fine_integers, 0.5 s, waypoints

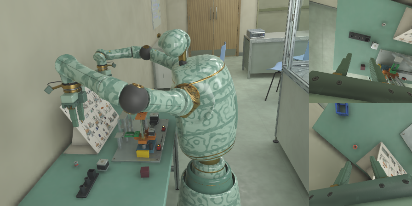R 651 -318 190, 0 1 -100, -86 51 1, 48. L 504 386 297, 1 0 -100, 0 -100 0, 46. Base. Camera 51 1217 704, 17 -91 -37, -99 -15 -8
65055,-31795,19008,15587,-27272,-118,4835,50355,38562,29702,-31379,-36,-94,4584,0,0,0

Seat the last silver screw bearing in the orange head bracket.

67738,-32732,4231,15128,-27597,-12,4835,50344,38587,29699,-31381,-37,-86,4584,3,-1,-1
